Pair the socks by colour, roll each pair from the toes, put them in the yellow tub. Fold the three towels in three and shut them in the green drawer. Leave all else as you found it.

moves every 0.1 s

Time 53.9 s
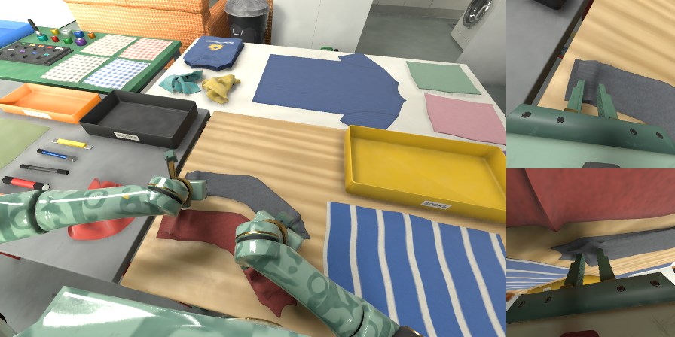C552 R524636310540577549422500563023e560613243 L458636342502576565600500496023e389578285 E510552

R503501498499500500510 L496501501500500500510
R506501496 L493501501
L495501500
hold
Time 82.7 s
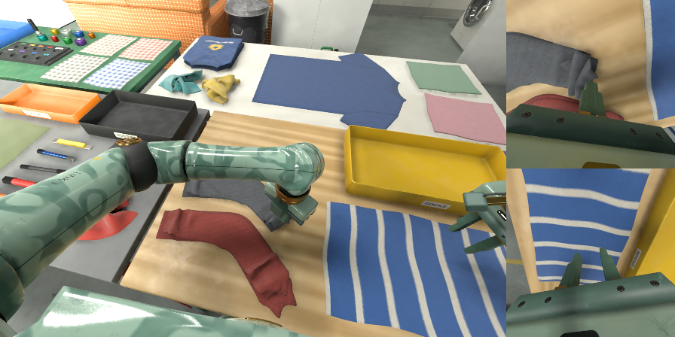C552 R606609289500600500486500599033e638543225 L521630310500600500567500426000e448575311 E510552

L498514501
L496510502
L495505504
L495501506
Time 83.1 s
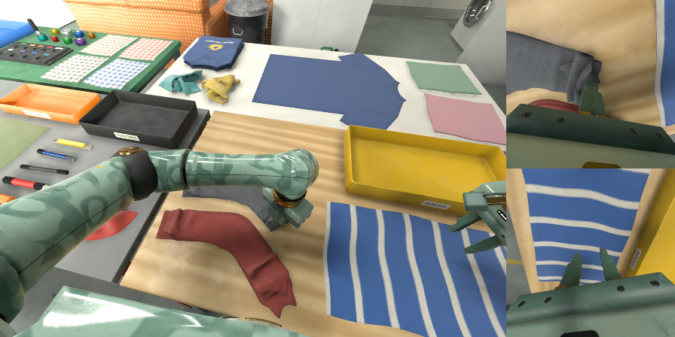C552 R606609289500600500486500599033e638543225 L520635311500600500567500426000e447578309 E510552

L494500507
L492500508
L491500509
L492499509
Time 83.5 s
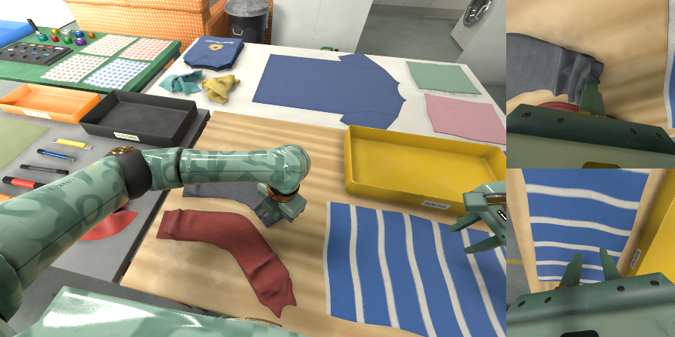C552 R606609289500600500486500599033e638543225 L516635315500600500567500426000e444578310 E510552

L492499508
L492500508
L492500508
L491500508
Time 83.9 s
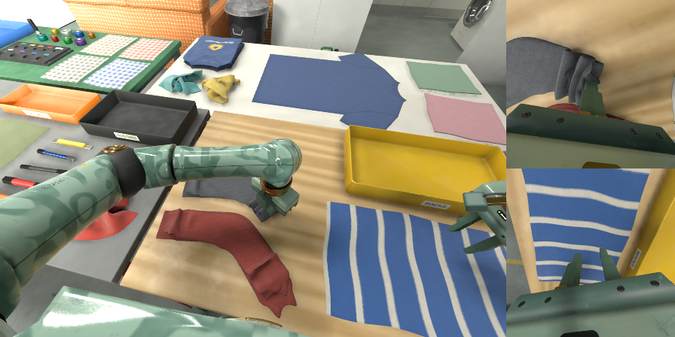C552 R606609289500600500486500599033e638543225 L513635319500600500567500426000e441577310 E510552

L492500508
L493500508
L493500508
L493499507
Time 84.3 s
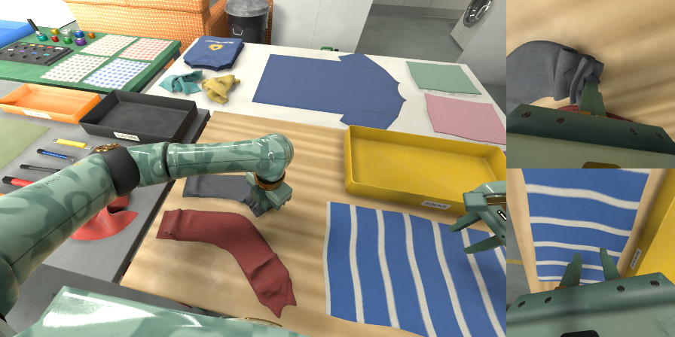C552 R606609289500600500486500599033e638543225 L510635323500600500567500426000e438577310 E510552

L494496506
L494489505
L495483504
L498483502
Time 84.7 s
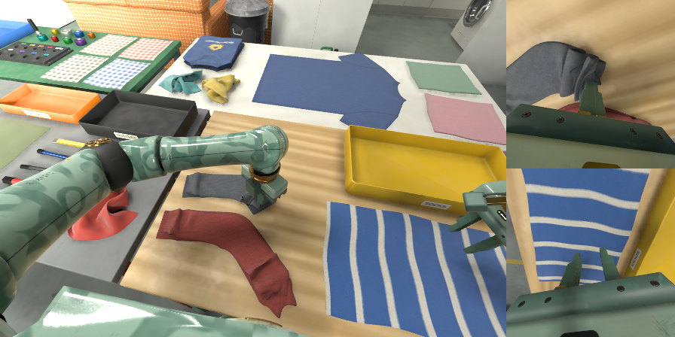C552 R606609289500600500486500599033e638543225 L507631325500600501567500426000e436574312 E510552

L502486498501500501500
L507487493502500502500
L510488488502500502500
L512489486502500503500
